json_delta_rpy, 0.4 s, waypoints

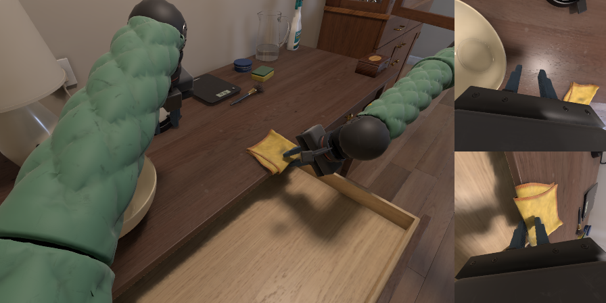R 740 -22 778, 71 -1 -71, 71 0 71, 19. L 921 226 921, 26 -3 -97, -10 -100 0, 34. Camera 488 441 1228, 56 -52 -64, -69 -72 -2

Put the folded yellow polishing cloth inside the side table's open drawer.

{"right": {"position": {"x": -16.7, "y": -0.2, "z": -0.6}, "rotation": {"roll": -0.1, "pitch": 0.0, "yaw": 0.0}, "grip": 0.49}, "left": {"position": {"x": -0.2, "y": -0.2, "z": 0.2}}}
